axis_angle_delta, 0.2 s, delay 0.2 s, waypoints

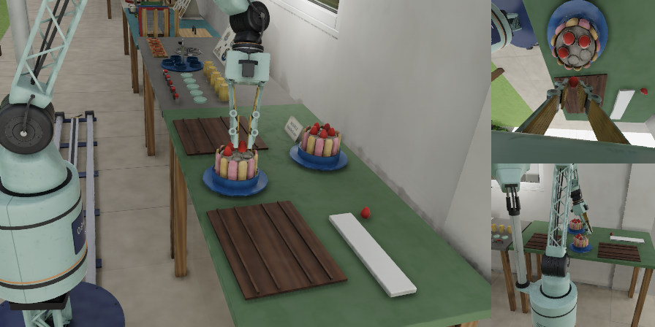R 613 -16 171, -3 -45 -89, 100 -4 -2, 25. Base. Camera 478 -1209 743, 11 87 -47, 99 -9 7

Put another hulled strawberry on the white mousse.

position: -0.8 3.0 -1.1; rotation: 0.49 -0.23 0.84 3.0; gripper: 2.3
base: 0.0 0.0 0.0
